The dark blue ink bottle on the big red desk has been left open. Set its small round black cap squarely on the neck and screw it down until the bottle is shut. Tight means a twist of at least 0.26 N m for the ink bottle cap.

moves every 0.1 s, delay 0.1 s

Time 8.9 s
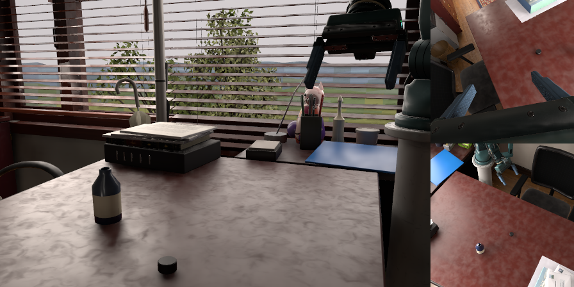C512 R549510397463575446420503559110

hold
R498501500501498502500
R496501499504494504500
R491503499508487509500
R485505498513479516496
R479507497517472521500
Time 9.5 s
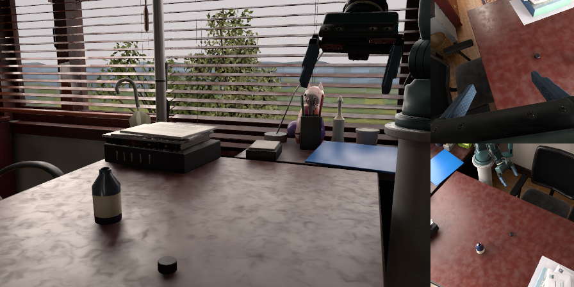C512 R547511396463576447413492549110

R476508496521466524500
R475510497523463526490
R474511497524461526493
R474511496525460526496
R473511496525460526500
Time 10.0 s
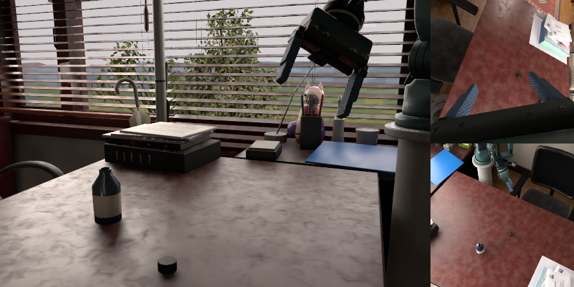C512 R535516395461579453416448483100

R474511496525460525488
R474511497525460524500
R474512497526458524494
R474513497526458523500
R475514496526458522493
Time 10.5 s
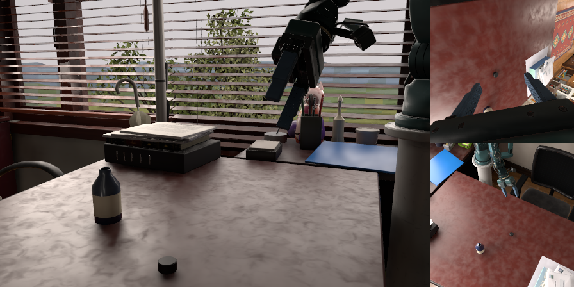C512 R522522393458581459477447418084

R475514496527459522500
R476515497527458521494
R476515497527458520500
R477516497527457519494
R478517497527458519500
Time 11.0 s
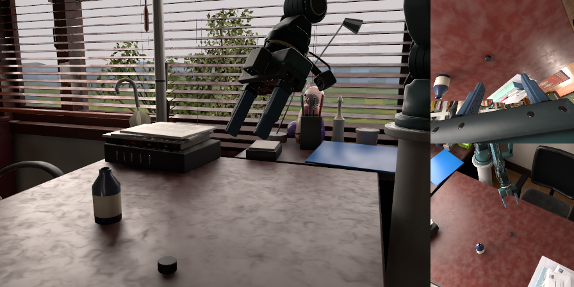C512 R509530391456583467559499419065

R478518497528457518495
R478518497528457518500
R479519497528457517497
R479520497529457516500
R481521497529457515500
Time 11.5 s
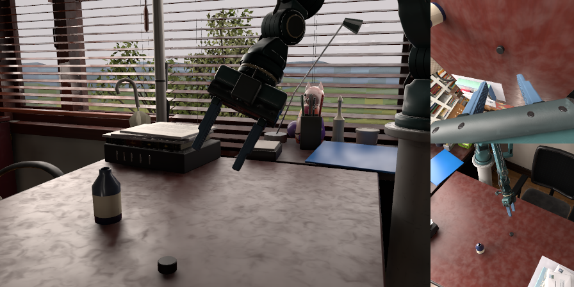C512 R499538390453584473588543481057

R481522498529456514500
R483522498529456513500
R483523498530456513500
R485524498530455512503
R486525498530456511500
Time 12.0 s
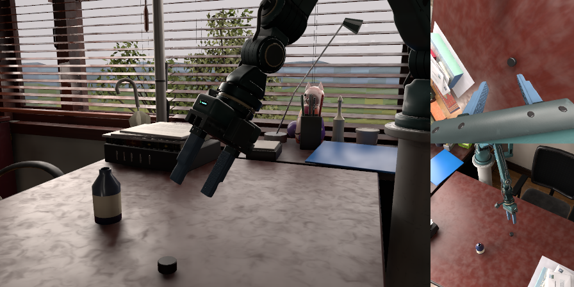C512 R490549389452585480559548565057

R488525498529456509500
R490524499527459508500
R492521500524465507497
R495517499519471505500
R496513499515478504500
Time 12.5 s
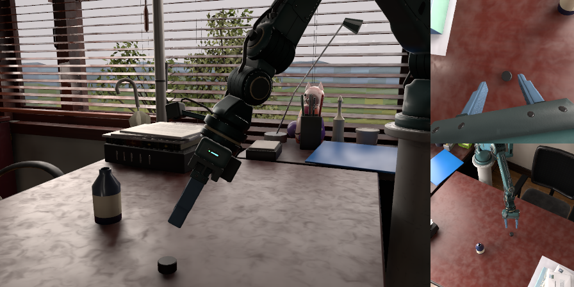C512 R485561388451586487495513599060

R498508500510486502500
R499505500505492501505
hold
hold
hold
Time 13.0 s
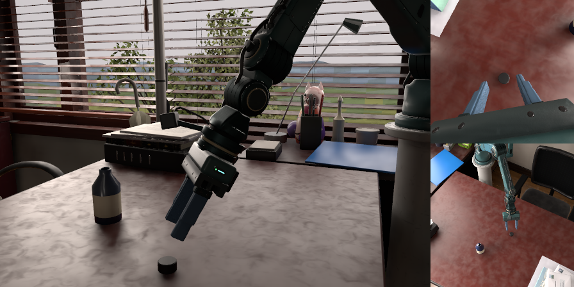C512 R484564388452587488476500597055

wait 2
R498505500500500500503
R495512499500500500490
R493521498
R492526498500500500488
R492526499
R494524499
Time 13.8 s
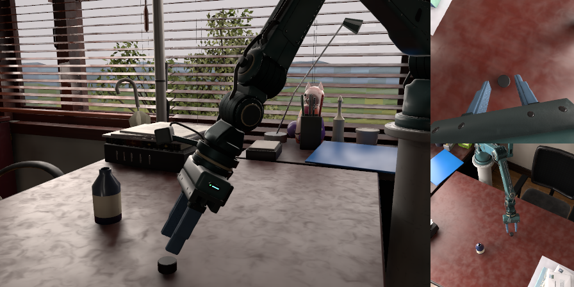C512 R482571388452587488476500597043

R497518499
R499511499
R500505500
hold
hold
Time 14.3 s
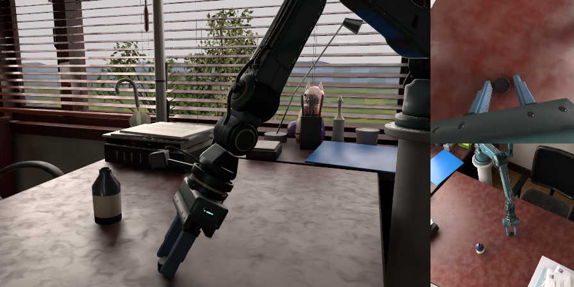C512 R480579387452587488476500597043

R500500500500500500483
hold
hold
hold
R500499500
R500494500
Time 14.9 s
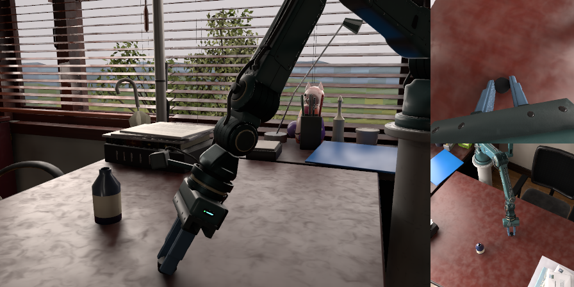C512 R480579387452587488476500597028

R500487500
R500478500
R500472500
R500470500
R500473500
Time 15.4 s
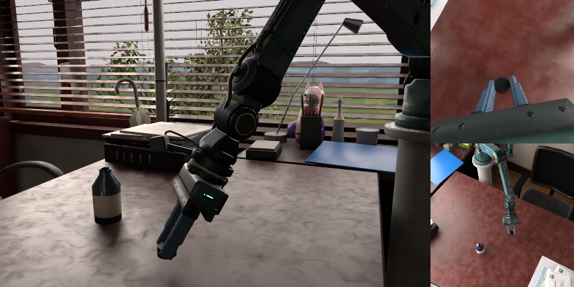C512 R480571387452587488476500597028

R500483500
hold
hold
hold
R498494503500502500500
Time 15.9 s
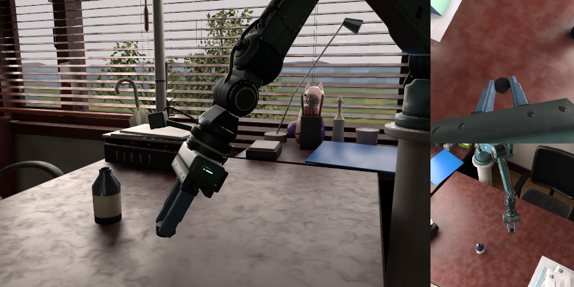C512 R480564387452587488476500597028

R494486509500504500500
R487476520500507500500
R480470531501509499500
R474470540500511499500
R471476544500511500500
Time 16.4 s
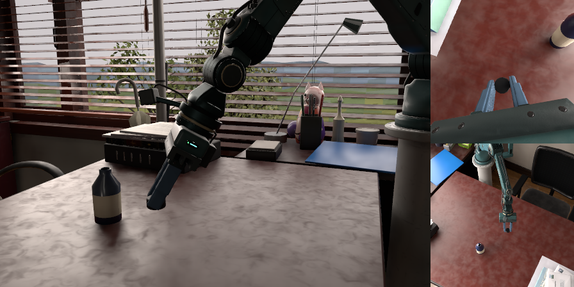C512 R474554396451587493486500599028

R469484548500512500500
R468488549500512500500
R467493550500512500500
R468497548501511501500
R473501542501509501500
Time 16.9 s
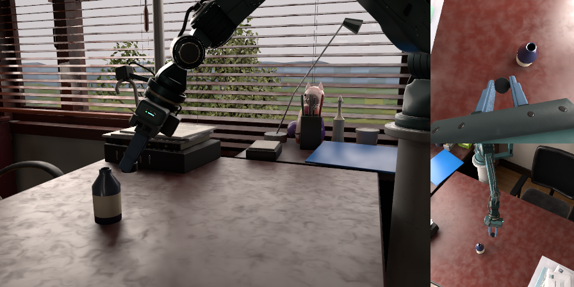C512 R459547420451587503506500600028

R479502533500508501500
R485503522500506501500
R490502514
R496502507
hold
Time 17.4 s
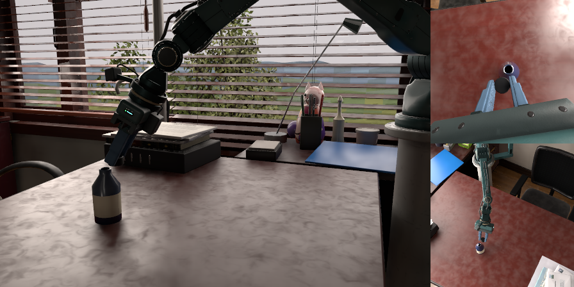C512 R450548433451587508517500599028

hold
hold
R497499501
R494499504
R490499507
R488499509
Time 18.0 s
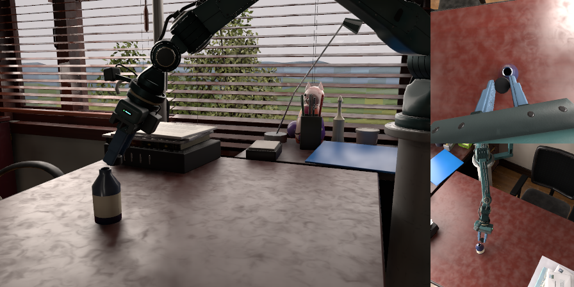C512 R449548434450586508516500599028

R486501509
R488504509
R492506505
R497506502
R500506500
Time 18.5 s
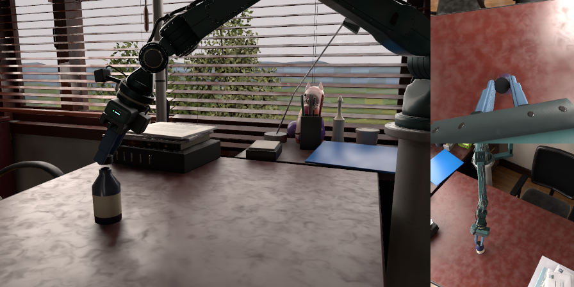C512 R444549438451587508516500599028

R500505500500501500490
R500504500500501500490
R500503500500501500490
R500504500500505500500
R500505501500511500500
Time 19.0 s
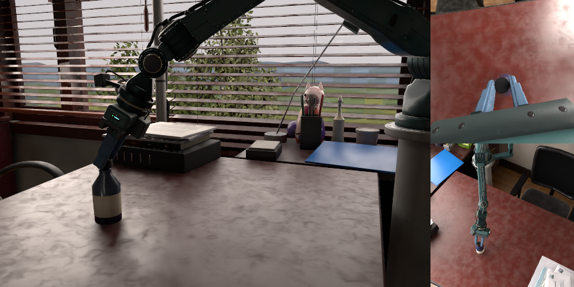C512 R444551438450586509517500598028

R501505500500517500500
R501505501500519499500
R501505500500519499500
R501504500500516499500
R503502501500510500500
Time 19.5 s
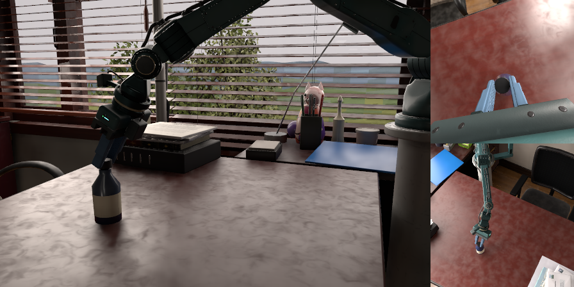C512 R444551438454586521542500591028

R506499501
R511498501500501499500
R515498502
R515498502
R514499502
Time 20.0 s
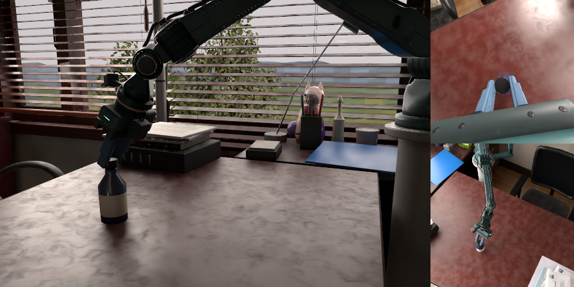C512 R447551439457587525550500587028

R510499501
R506500500500500500515
R503501500
hold
hold
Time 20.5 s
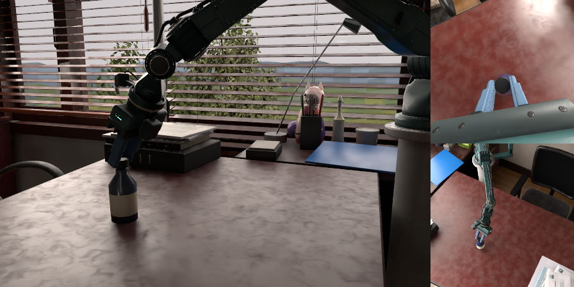C512 R452551439456587525550500587043

R500500500500500499500
R500501500498500495500
R500501500495500491500
R501502500491500485500
R501502499488500480500
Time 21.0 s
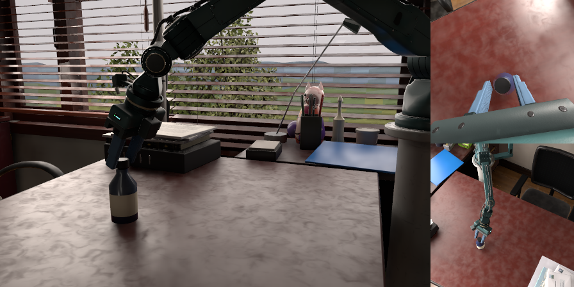C512 R452551439462590522550500587043

R502502499487500477500
R502502498487500478500
R502501499490500483500
R502501500493500488500
R502501500497500493500
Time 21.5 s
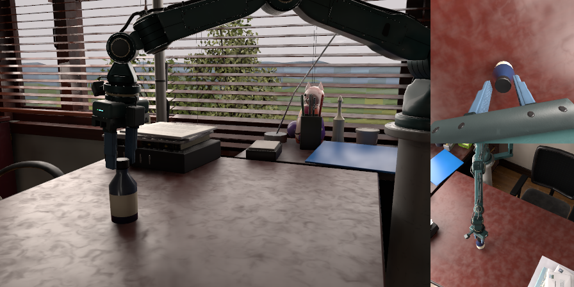C512 R453552439494600503550500587043

R501501500
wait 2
R500500500500500500460
R500500500500500500460
R500500500500500500460
hold
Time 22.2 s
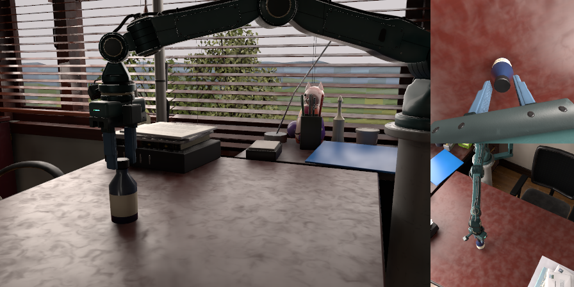C512 R453552439500600500550500587043

R500500500500500500465
hold
R500501500500504500500
R500503500500514500500
R500505500500527500500
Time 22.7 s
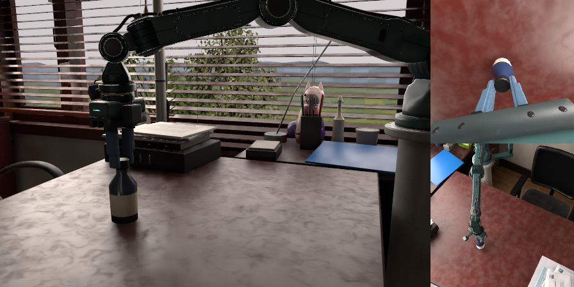C512 R453552439500600500551500586028

R500505501500540500500
R501505501500549500500
R501505501500553500500
R500505500500554499500
R500505500500554499500
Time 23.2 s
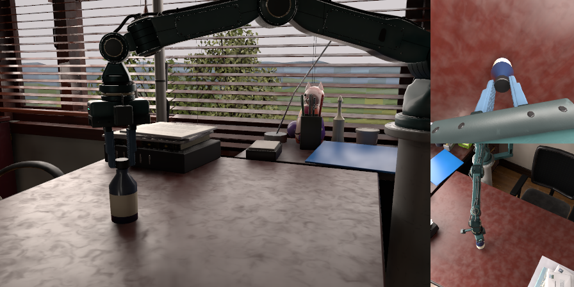C512 R453553439500600500593500537028

R501505501500554500500
R501505501500555500500
R501505501500554500500
R501505500500554499500
R501505500500554499500
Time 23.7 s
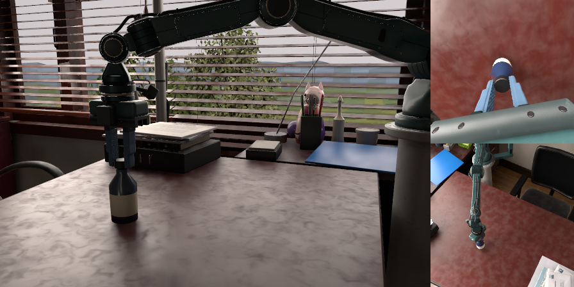C512 R453553439500600500581500441028

R501505501500554499500
R501506501500554500500
R501506501501554500500
R501508500501554499500
R502509501500553499500
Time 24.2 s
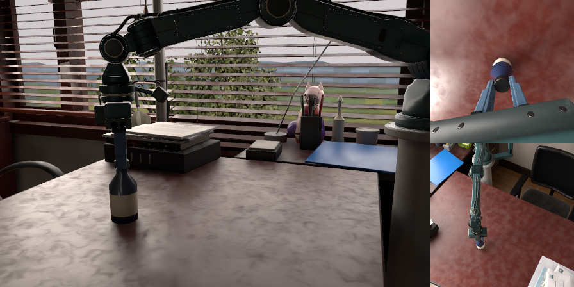C512 R453553439500600500512500401028

R502510501500554499500
R502512501501554499500
R502513501501554499500
R503514501501554499500
R503514501500551499500
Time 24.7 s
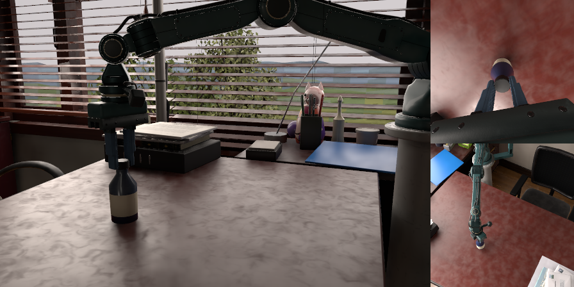C512 R453553439500600500429500429028

R503514501500546498500
R503514501500542498500
R503514500501541498500
R503514500501537499500
R503514501501532498500
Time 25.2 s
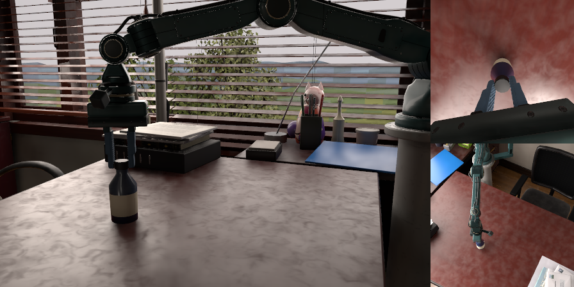C512 R453553439500600500400500498028

R503514501500523498500
hold
hold
hold
hold
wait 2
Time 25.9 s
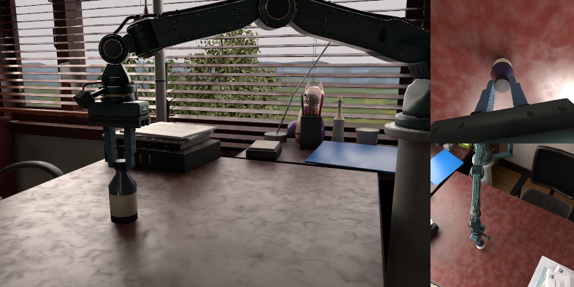C512 R453553439500600500404500529028

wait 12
R502508501500501499500
R501502501500501500518
R500501501
hold
hold
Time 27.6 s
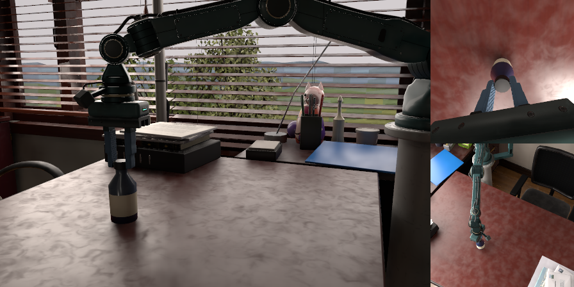C512 R453553439500600500405500530046

R500498500500500500503
R501490500
R502479500500500501508
R504467500500500504500
R507460501499500508508
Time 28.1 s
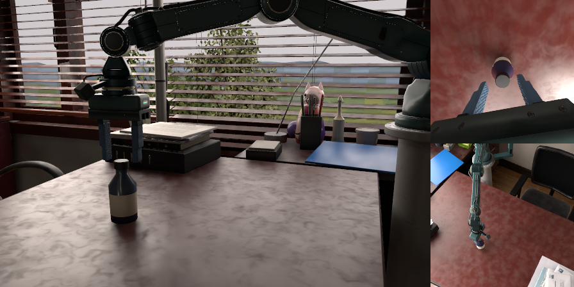C512 R454548439499600500405499530057

R510463501498500511500
R512473502498500514500
R512480501498500515500
R512482501498500515503
R512487501499500512500
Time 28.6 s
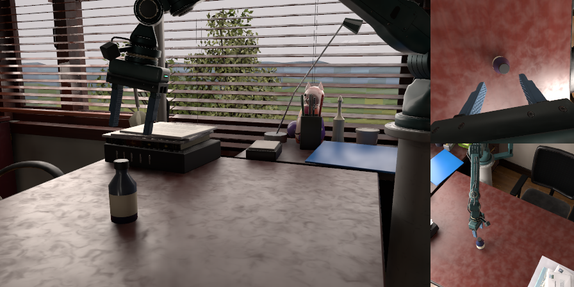C512 R458534439478597497407480530068

R510491502499500508500
R506496501
hold
hold
hold
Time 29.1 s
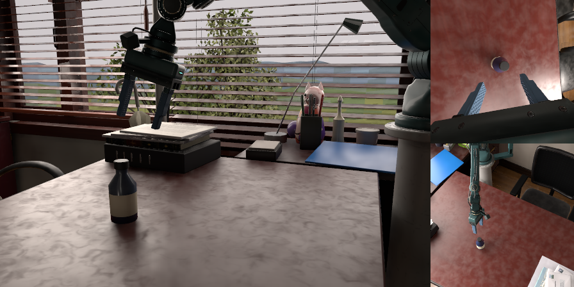C512 R462530440468595496409471530068

hold
hold
hold
hold
hold
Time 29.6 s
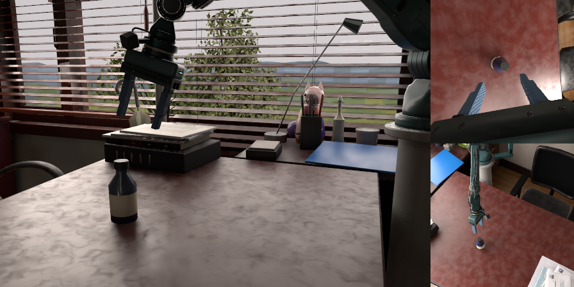C512 R462530440469595496409471530068

hold
hold
hold
hold
hold
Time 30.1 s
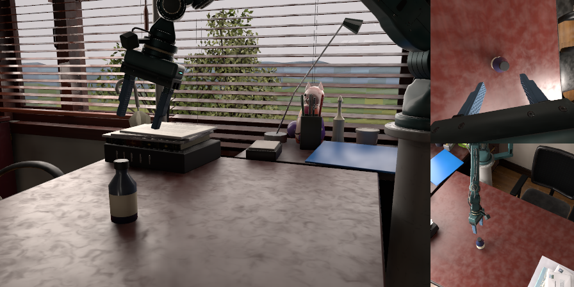C512 R462530440469595496409471530068

done
